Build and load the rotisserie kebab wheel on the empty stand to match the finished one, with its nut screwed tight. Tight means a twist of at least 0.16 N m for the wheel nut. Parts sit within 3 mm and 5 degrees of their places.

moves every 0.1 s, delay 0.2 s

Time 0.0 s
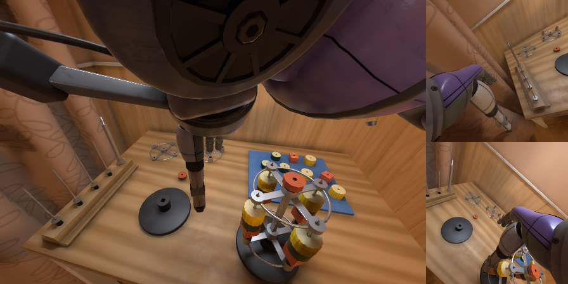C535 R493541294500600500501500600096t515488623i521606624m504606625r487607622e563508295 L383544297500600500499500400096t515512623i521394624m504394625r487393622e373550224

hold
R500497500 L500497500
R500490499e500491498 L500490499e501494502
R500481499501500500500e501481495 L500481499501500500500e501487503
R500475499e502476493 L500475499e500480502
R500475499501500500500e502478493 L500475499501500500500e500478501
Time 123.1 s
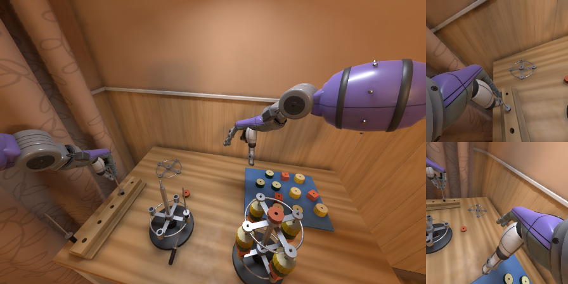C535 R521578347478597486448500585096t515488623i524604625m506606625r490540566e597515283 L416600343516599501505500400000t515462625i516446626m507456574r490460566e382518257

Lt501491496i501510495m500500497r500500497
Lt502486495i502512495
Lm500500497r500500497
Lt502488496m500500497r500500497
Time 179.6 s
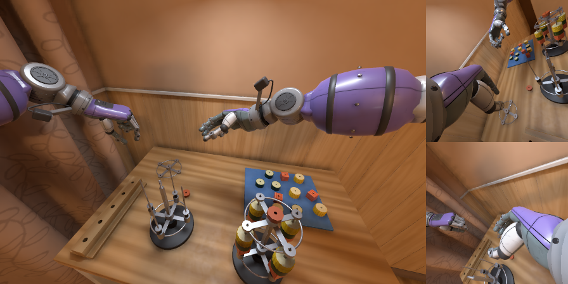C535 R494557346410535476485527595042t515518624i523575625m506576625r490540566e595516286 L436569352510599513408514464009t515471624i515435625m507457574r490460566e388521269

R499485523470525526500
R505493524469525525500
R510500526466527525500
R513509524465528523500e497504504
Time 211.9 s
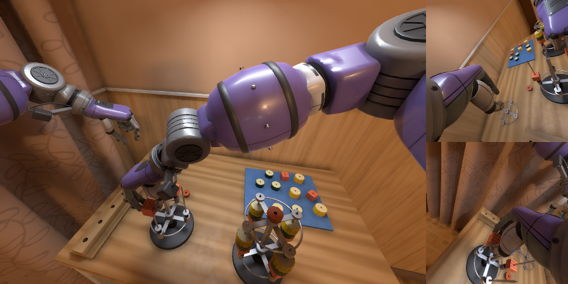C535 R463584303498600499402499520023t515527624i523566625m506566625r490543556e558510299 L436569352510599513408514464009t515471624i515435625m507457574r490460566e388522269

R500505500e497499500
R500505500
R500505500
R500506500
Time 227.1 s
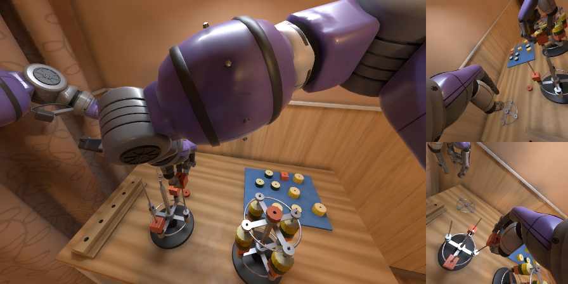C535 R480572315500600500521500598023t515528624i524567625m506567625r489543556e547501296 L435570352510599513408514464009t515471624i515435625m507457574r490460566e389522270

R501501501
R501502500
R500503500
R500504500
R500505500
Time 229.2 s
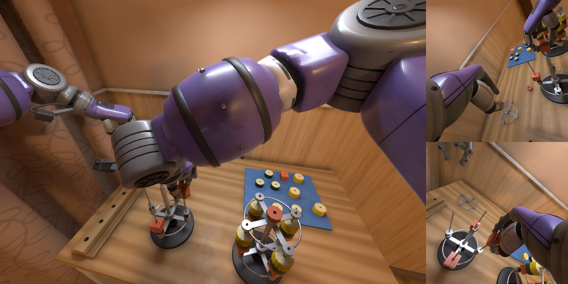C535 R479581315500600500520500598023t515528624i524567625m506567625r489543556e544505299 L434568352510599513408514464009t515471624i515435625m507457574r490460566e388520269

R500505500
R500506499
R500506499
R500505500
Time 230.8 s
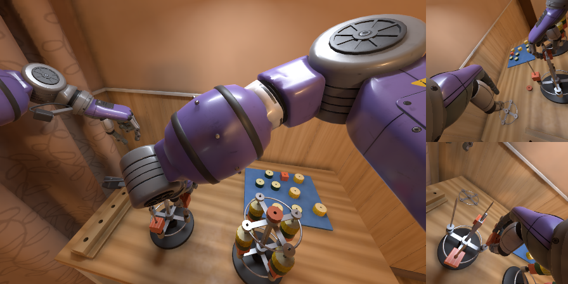C535 R480592315500600500521500598023t516528624i523567625m506566625r489543556e542512300 L436570352510599513408514464009t515471624i515435625m507457574r490460566e388522270

R500506501
R499505500
R500505500
R500505500
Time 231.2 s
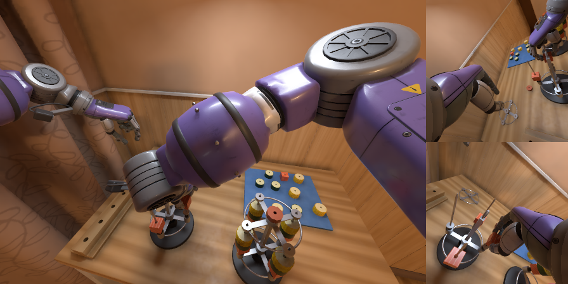C535 R481595315500600500521500598023t515528624i523567625m506566625r489543556e542513301 L436570352510599513408514464009t515471624i515435625m507457574r490460566e388522270

hold
hold
R500500500
hold
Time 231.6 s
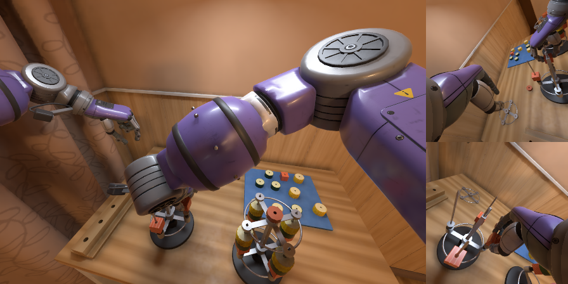C535 R481596315500600500521500598023t515528624i523567625m506566625r489543556e542515301 L436569352510599513408514464009t515471624i515435625m507457574r490460566e388522270

Rt499506498i500497499m500497499
Rt500502500i500499500m500499500
Rt500499500i500501500m500501500
Rt501499500i500502500m500501500
Rt500499500i500502500m500502500
Rt500498500i500503500m500503500
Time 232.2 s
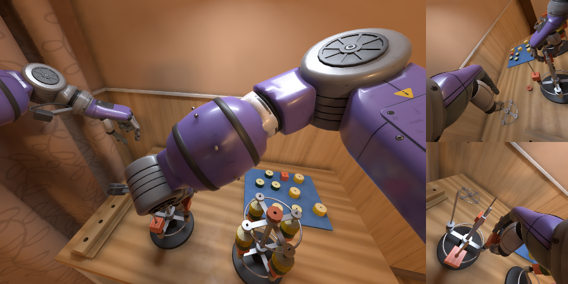C535 R481596315500600500521500598026t515527624i524568625m506568625r489543556e542515301 L436570352510599513408514464009t515471624i515435625m507457574r490460566e388522270

Rt500494500i500506500m500506500r500499502
Rt500493500i500505500r500499505
Rr500499505
Rr501499505
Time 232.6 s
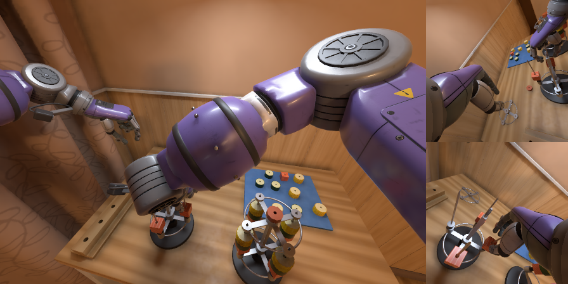C535 R481596315500600500521500598035t515523624i524573625m506572625r489543557e542515301 L436570352510599513408514464009t515471624i515435625m507457574r490460566e388522270

Rm500501500r501499505
Rr500499504
Rr500499503
hold
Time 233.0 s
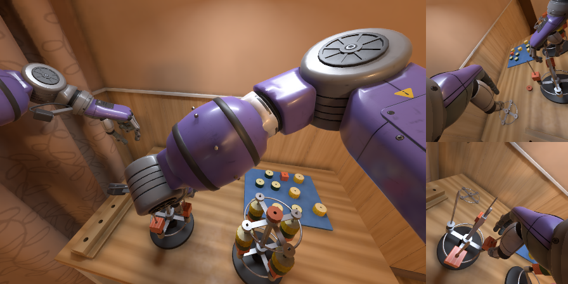C535 R481596315500600500521500598040t515519624i524575625m506574625r490541564e542515301 L436570352510599513408514464009t515471624i515435625m507457574r490460566e388522270

hold
R499496500
R499491500
R500485500
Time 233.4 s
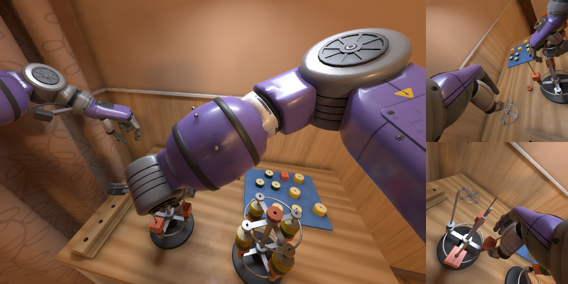C535 R480596315500600500521500598040t515519624i524575625m506575625r490540566e542514301 L436570352510599513408514464009t515471624i515435625m507457574r490460566e388522270

R500479499e504486496
R500474499e505482494
R501468499e507481493
R501463500e509480492
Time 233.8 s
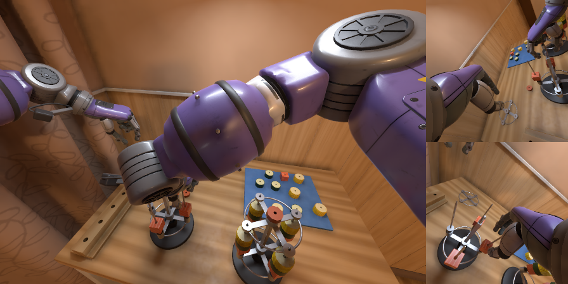C535 R480587314500600500521500598040t515519624i524575625m506575625r490540566e544509299 L435570352510599513408514464009t515471624i515435625m507457574r490460566e388522270

R502463502e510481492
R512470509
R522481516
R529493522
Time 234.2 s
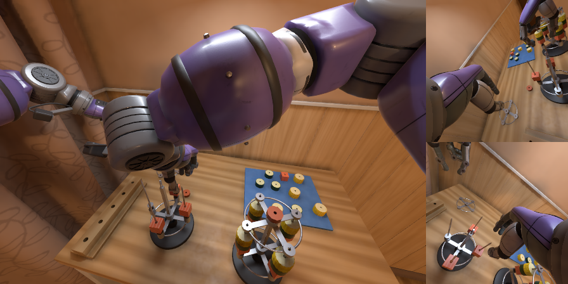C535 R481573315500600500521500598040t515519624i524575625m506575625r490540566e547502296 L435569352510599513408514464009t515471624i515435625m507457574r490460566e388522270

R533501527500499500500
R534503527
R533502524e532504495
R534504523e531504493
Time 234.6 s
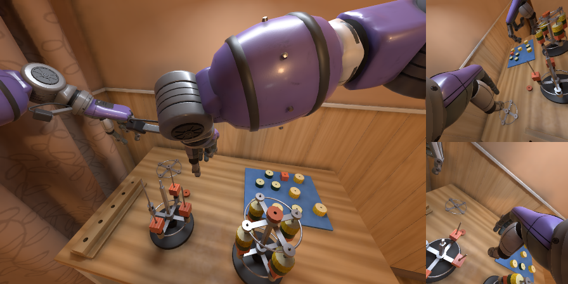C535 R496570327500600500520500598040t515519624i524575625m506575625r490540566e564503295 L436569352510599513408514464009t515471624i515435625m507457574r490460566e388522269

R535505523e531507493
R536506523500499500500e530509492
R537510522500499500500e529512493
R536509520e528510491
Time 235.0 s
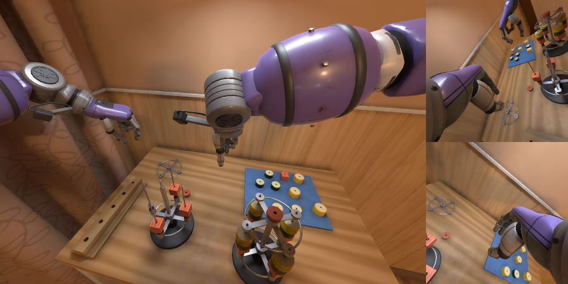C535 R512573337500600499519501598040t515519624i524575625m506575625r490540566e578506292 L436570352510599513408514464009t515471624i515435625m507457574r490460566e389522270

R537513518e526513491
R536513517e525512490
R536516516e523513490
R536517515e522514491
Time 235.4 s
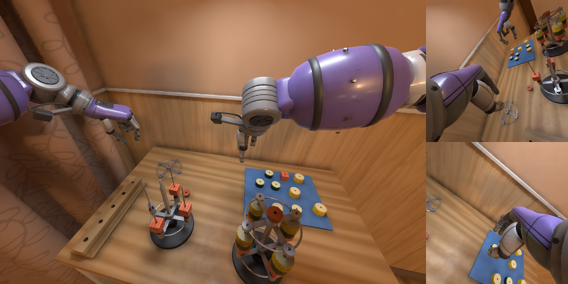C535 R528578345500600500519500598040t515519624i524575625m506575625r490540566e589511288 L436569352510599513408514464009t515471624i515435625m507457574r490460566e388522269

R537515516e520512489
R537518516500499500500e518514490
R535513517e516510490
R538518515e515513491
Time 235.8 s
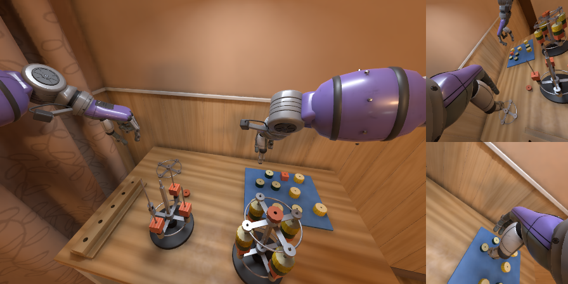C535 R544584352500600500518500598040t515519624i524575625m506575625r490540566e598516283 L436569352510599514408514464009t515471624i515435625m507457574r490460566e388521269

R539517515e514513491
R538514516e511510491
R536518515e508512495
R536515516e507510496
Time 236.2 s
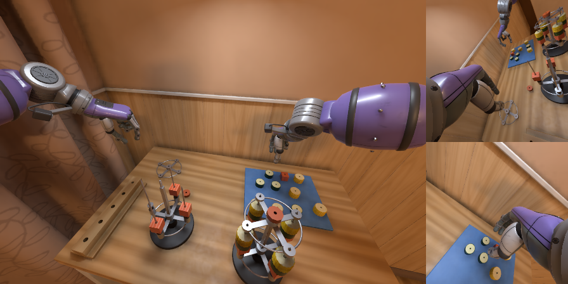C535 R560592358500600499518501598040t515519624i524575625m506575625r490540566e604522279 L436569352510599513408514464009t515471624i515435625m507457574r490460566e388522269

R534518514
R529522512501499500500
R521527509
R513529505
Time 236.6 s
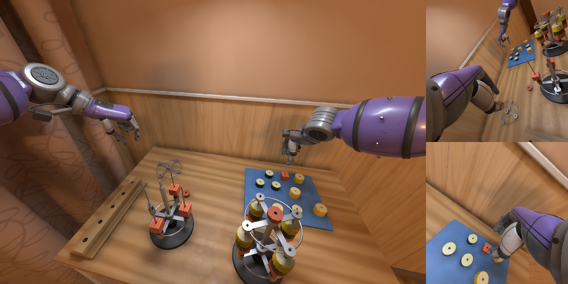C535 R574599364500600500518500598040t515519624i524575625m506575625r490540566e606525278 L436569352510599513408514464009t515471624i515435625m507457574r490460566e388522269

R505527503
R502524501
R500520500e495506505
R499515500e495504504
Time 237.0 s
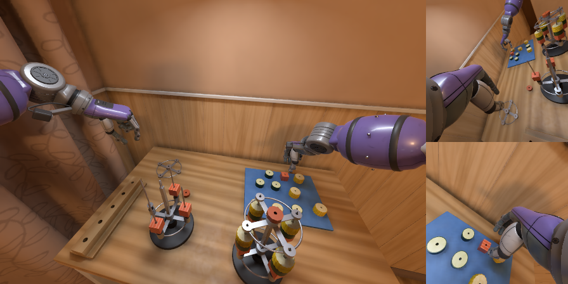C535 R579612366500600500517500599040t515519624i524575625m506575625r490540566e605533280 L435569352510599513408514464009t515471624i515435625m507457574r490460566e388522269

R499510500
hold
R500502500
hold
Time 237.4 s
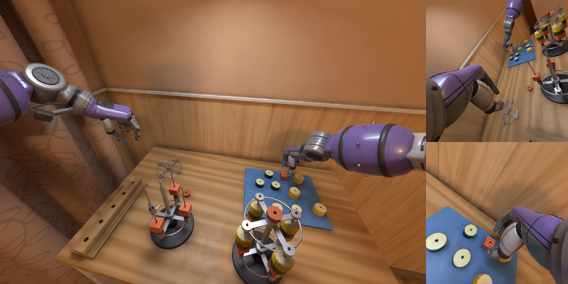C535 R578618366500600500517500599040t515519624i524575625m506575625r490540566e604535282 L436570352510599513408514464009t515471624i515435625m507457574r490460566e389522270

hold
R499509499
R499517499
R500519500
R501515501500501500500
